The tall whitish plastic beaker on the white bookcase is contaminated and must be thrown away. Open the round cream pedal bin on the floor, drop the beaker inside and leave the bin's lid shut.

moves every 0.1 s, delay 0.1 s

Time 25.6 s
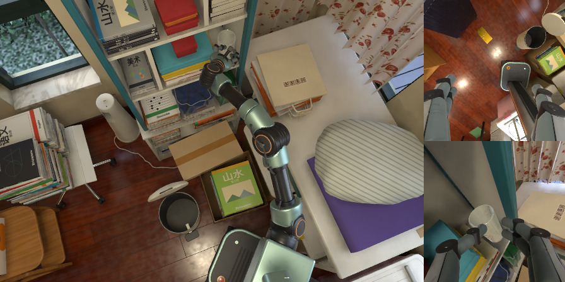C574 R509791429532554578582526449024t500479645i512520647m488520646e541753322 L445799153500600500542500591126t500575645i512426647m488426647e505731100

R504503507501500500500
R506509515502501500500
R507514521502502500500
R506515523502502500500
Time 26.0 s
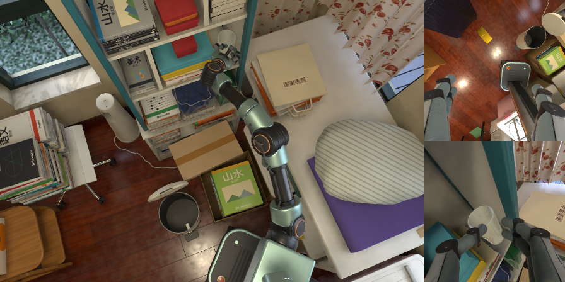C574 R510793432532553578582526449024t500479645i512520647m488520646e540756323 L445799153500600500542500591126t500575645i512426647m488426647e505731100

R506513520502501499500
R506511515502501499500
R506510509
R506510506
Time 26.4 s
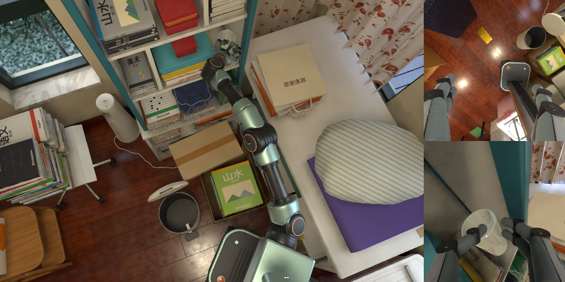C574 R513799441535551579581527447024t500479645i512520647m488520646e533767326 L445799153500600500542500591126t500575645i512426647m488426647e505731100

R506510505
R505510504
R503505502
hold
